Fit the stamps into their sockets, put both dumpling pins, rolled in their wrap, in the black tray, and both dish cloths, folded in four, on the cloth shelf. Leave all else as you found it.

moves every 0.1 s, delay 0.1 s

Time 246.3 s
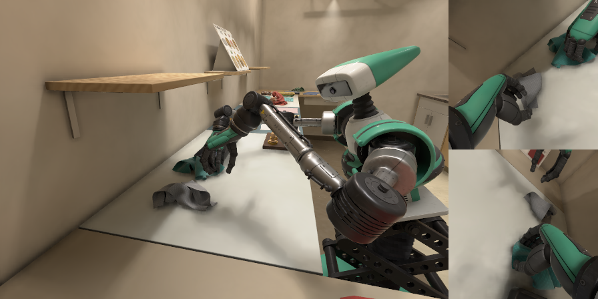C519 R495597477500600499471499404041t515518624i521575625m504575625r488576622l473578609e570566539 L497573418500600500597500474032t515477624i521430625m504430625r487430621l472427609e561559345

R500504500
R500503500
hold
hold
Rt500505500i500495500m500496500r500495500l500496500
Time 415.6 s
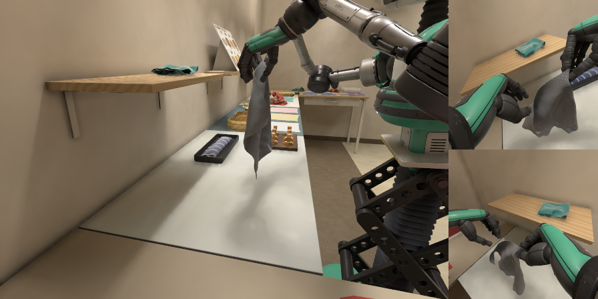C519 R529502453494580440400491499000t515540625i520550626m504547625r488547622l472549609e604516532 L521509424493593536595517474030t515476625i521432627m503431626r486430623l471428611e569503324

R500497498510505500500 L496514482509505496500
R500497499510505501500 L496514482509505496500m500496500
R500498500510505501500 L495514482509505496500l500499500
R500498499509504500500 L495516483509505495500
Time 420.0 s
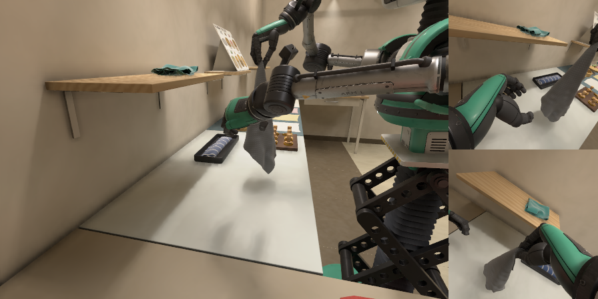C519 R529500452487598485402490517000t514540625i520550626m504547625r488547622l472549609e595495523 L516537403529564571589509455047t515484625i521422625m504422625r487422621l473420609e592498310

hold
hold
hold
hold
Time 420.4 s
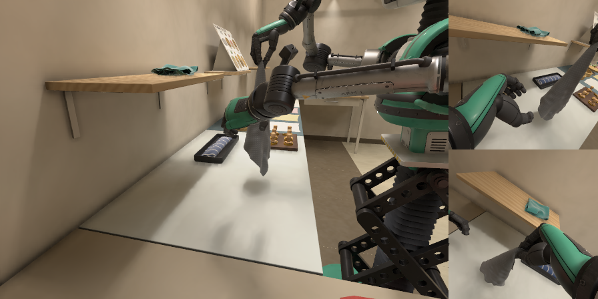C519 R529500452487598485402490517000t514540625i520550626m504547625r488547622l472549609e595495523 L516537403529564571589509455047t515484625i521422625m504422625r487422621l473420609e592498310

hold
hold
hold
hold
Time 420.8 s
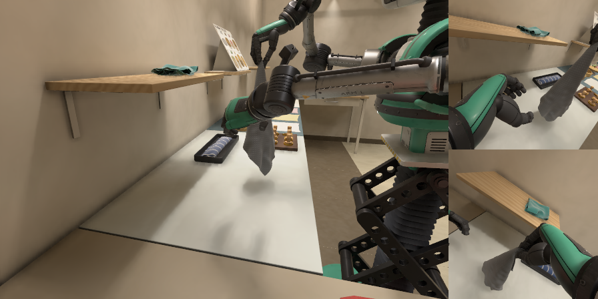C519 R529500452487598485402490517000t514540625i520550626m504547625r488547622l472549609e595495523 L516537403529564571589509455047t515484625i521422625m504422626r487422621l473420609e592498310

hold
R500499500500501500500
R501499501500502500500 L501500501
R501500502500504500500 L502502501501499500500
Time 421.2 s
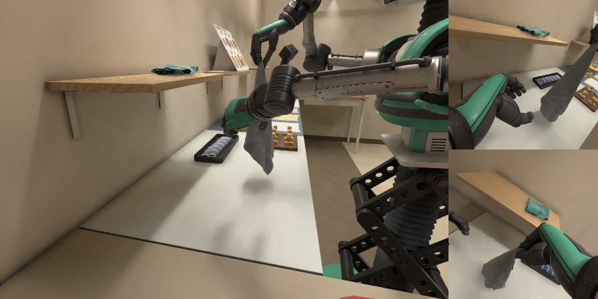C519 R528500452487598485402490518000t514540625i520550626m504547625r488547622l472549609e595495523 L516537404529564571589509455047t515484625i521422625m504422625r487422621l473420609e592498310

R502500503500507500500 L502503500501498499500
R502500504500509500500 L503504500502498499500
R502499505500510500500 L504505501502498499500
R503499505500511500500 L505506502502497498500
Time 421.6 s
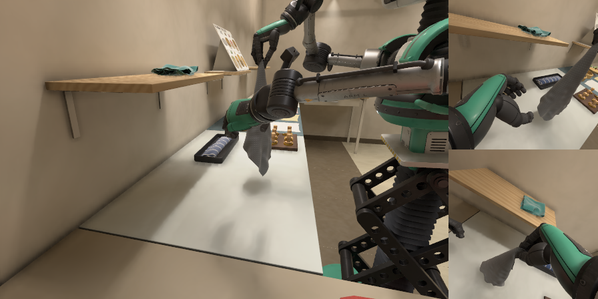C519 R529500454486598486404490527000t515540625i520550626m504547625r488547622l472549609e595495522 L517538404528563573590509457047t515484625i521422625m504422625r487422621l473420609e593498310

R504499504500512500500 L505506502502497498500
R503499504500512500500e501488499 L505505502503497499500
R503500504500512500500e503482500 L505506502503497499500
R503500505500512500500e504480500 L504506502502497499500
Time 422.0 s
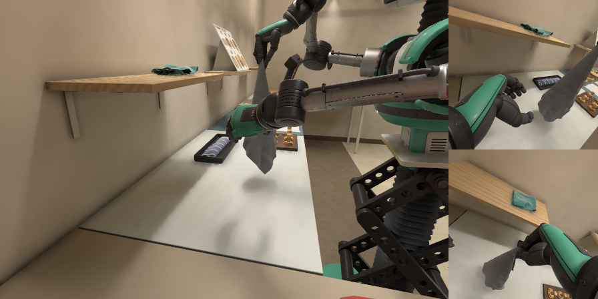C519 R530500456483598489410490543000t515540625i520550626m504547625r488547622l472549609e595492521 L519540405527559576592508462047t515484625i521422625m504422625r487422621l473420609e594497310

R503500505500512500500e504481499 L505506502502497498500
R503501506500512500500e504482498 L505507501502497498500
R503500506501512500500e504481497 L504506501502497499500
R503501505501512500500e503484496 L505506502502497499500
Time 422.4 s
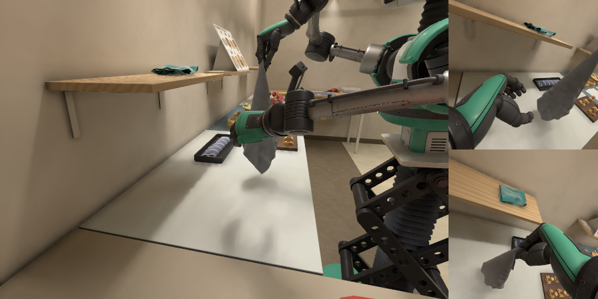C519 R531500458481598492420490559000t515540625i520550626m504547625r488547622l472549609e596483521 L521543406524556579594507466047t515484625i521422625m504422626r487422621l473420609e596497309

R503500504500511500500e504483496 L506506502502497498500
R502500504500511500500e504481494 L505506501502496498500
R502499505500512500500e504482493 L505506501502496499500e505505498
R503500505500512500500e504483493 L505505501502497499500
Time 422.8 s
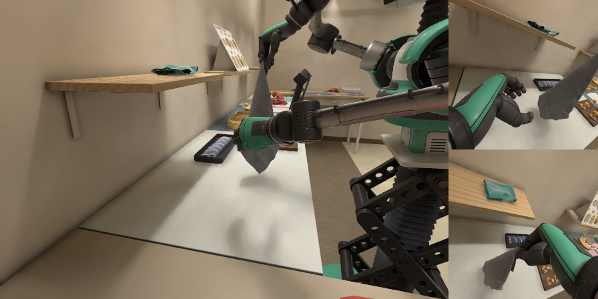C519 R532501461480598496431489572000t515540625i520550626m504547625r488547622l472549609e598476519 L523546407521553582596506471047t515484625i521422625m504422625r487422621l473420609e597497309

R503500505500512500500e504484493 L505505501503497499500
R503499505500512500500e504484492 L505505501503497499500
R503500505500511499500e504485492 L505505502502497499500
R503500505500511499500e504485491 L505506502502497498500
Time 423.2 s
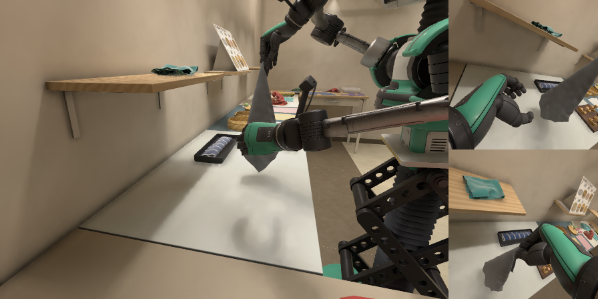C519 R533501463479598499446489583000t515540625i520550626m504547625r488547622l472549609e600468515 L525548407518549585597506476047t515484625i521422625m504422625r487422621l473420609e599499308

R503500505500512500500e505485491 L505505502502497499500
R503500504500512500500e504486489 L505504501502497499500
R502500503500512500500e504486488 L505504501502496499500
R502499503500512500500e504486487 L505504502502497499500
